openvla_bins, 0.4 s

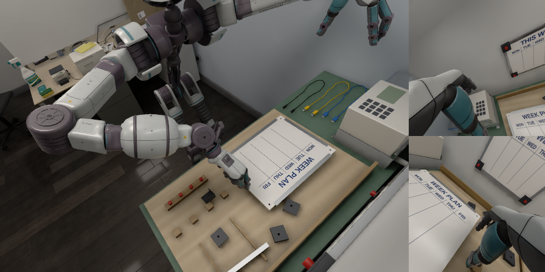R 123 174 872, 16 63 76, 73 44 -52, 43, tips 22 16 157, 28 109 158, 8 49 115. L 417 -298 643, 17 63 75, -77 -39 50, 119, tips 22 14 152, 30 -130 154, 6 -130 154. Base. Camera 891, -18 -63 -76

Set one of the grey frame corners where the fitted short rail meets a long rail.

128 128 128 128 128 128 181 127 117 125 125 134 126 128 130 123 128 128 128 128 128 128 255 128 128 128 128 128 128 128 128 128 128 128 128
